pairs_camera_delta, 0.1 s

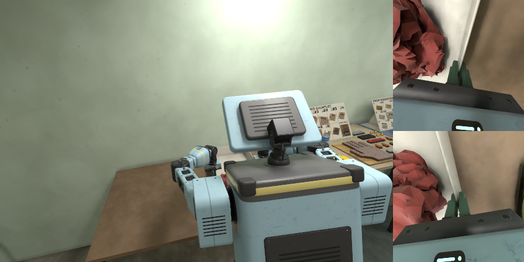R 442 278 1302, 4 92 40, 100 -6 6, 6. L 119 316 1291, 15 90 40, -99 17 -1, 6. Base. Camera 906, -9 -91 -40

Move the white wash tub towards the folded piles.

R: position x=-2 y=-2 z=-1 rotation rx=+0.4 ry=-0.5 rz=+1.4 grip=-5 | L: position x=+0 y=-2 z=-1 rotation rx=-0.1 ry=+0.8 rz=-1.4 grip=-6 | base forward=+1 left=-3 turn_left=+0.2
